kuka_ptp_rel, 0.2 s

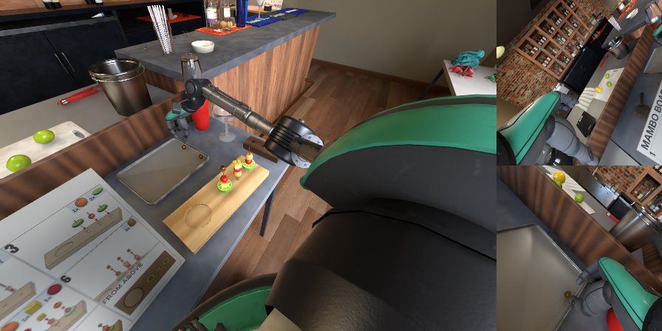R joints 56 30 -36 58 63 -65 -21, 647 -243 68, -5 6 -100, 87 49 -2, 13, tips 15 27 125, 15 66 126, 6 44 74, -10 40 66, -21 39 59. L joints 84 121 -39 123 115 -66 -7, 320 423 454, 35 10 -93, -91 28 -31, 96, tips 15 12 123, 21 -106 124, 4 -106 125, -13 -107 122, -28 -104 102. Torso joints 333. Base. Head -43 46. Camera 78 -55 509, 48 -47 -74, -68 -73 3

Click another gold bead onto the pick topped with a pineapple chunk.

R: PTP_REL {A1 -1.10, A2 -1.11, A3 0.01, A4 -2.64, A5 0.01, A6 2.38, A7 -2.11}
R: GRIP(12.2)
L: PTP_REL {A1 0.05, A2 0.05, A3 -0.05, A4 -0.01, A5 0.04, A6 0.00, A7 -0.06}
